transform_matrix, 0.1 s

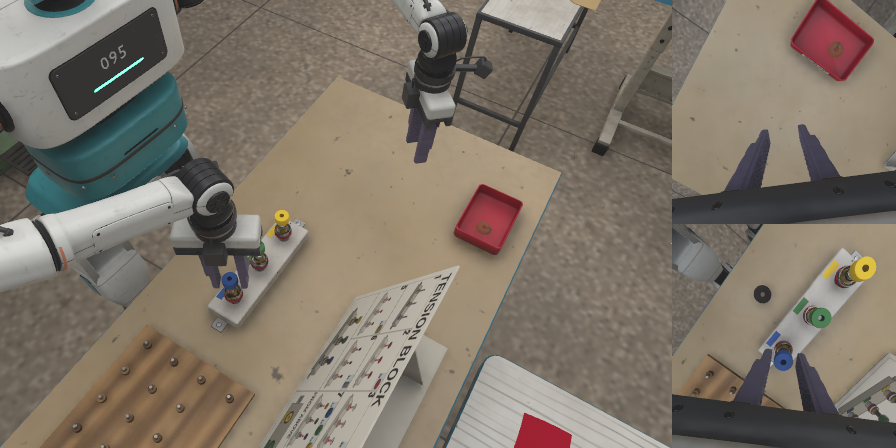R 417 -90 89, 0 0 -100, 81 58 0, 37. L 534 338 129, 0 0 -100, 73 -68 0, 44. Base. Camera 801 -361 915, -30 48 -83, 82 58 3
right matrix: -0.581 0.814 0.005 0.417 0.814 0.581 0.001 -0.090 -0.002 0.004 -1.000 0.089; gripper: 0.037
left matrix: 0.678 0.735 0.000 0.534 0.735 -0.678 0.001 0.338 0.001 -0.001 -1.000 0.129; gripper: 0.044
base: 0.000 0.000 0.000

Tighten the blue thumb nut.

right matrix: -0.866 0.499 -0.001 0.417 0.499 0.866 -0.004 -0.090 -0.002 -0.004 -1.000 0.089
left matrix: 0.678 0.735 0.000 0.534 0.735 -0.678 0.001 0.338 0.001 -0.001 -1.000 0.130
